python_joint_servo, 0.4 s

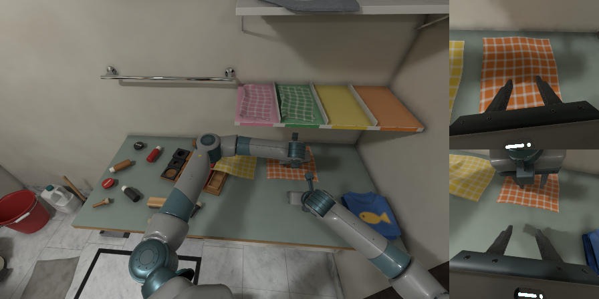R joints 94 13 -88 101 65 -66 50, 657 144 56, 45 43 -78, 69 -72 0, 64. L joints 97 35 -93 88 63 -83 102, 802 272 44, 50 22 -84, 68 -70 22, 64. Torso joints 460. Base. Camera 112 -37 834, 45 55 -71, 76 -65 -3
right.servo_j([1.638, 0.225, -1.529, 1.763, 1.142, -1.148, 0.875])
right.gripper.move(0.064)
left.servo_j([1.690, 0.615, -1.631, 1.528, 1.103, -1.448, 1.774])
left.gripper.move(0.064)
torso.move(0.460)
base.move(0.000, 0.000, 0.000)

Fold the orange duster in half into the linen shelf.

right.servo_j([1.618, 0.121, -1.530, 1.550, 1.158, -1.099, 0.769])
left.servo_j([1.692, 0.584, -1.659, 1.325, 1.131, -1.380, 1.610])
